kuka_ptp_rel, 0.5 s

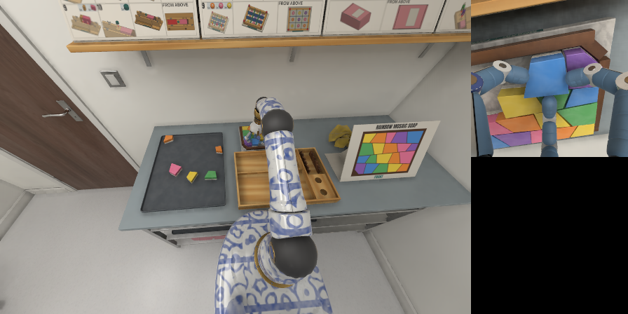R joints -1 59 -7 61 11 59 -61, 670 -13 46, 2 6 -100, 61 79 6, 37, tips 0 -34 135, 25 14 133, -15 8 129. Torso joints 588. Base. Camera 15 146 745, 61 -4 -79, -6 -100 0

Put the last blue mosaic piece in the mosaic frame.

PTP_REL {A1 0.00, A2 0.13, A3 0.01, A4 -0.13, A5 0.00, A6 0.00, A7 0.02}
GRIP(38.9)
SET_thumb({thumb_x 0.0, thumb_y -10.3, thumb_z 5.0})
SET_index({index_x 11.3, index_y 8.0, index_z 6.1})
SET_middle({middle_x -10.2, middle_y 5.6, middle_z 6.3})
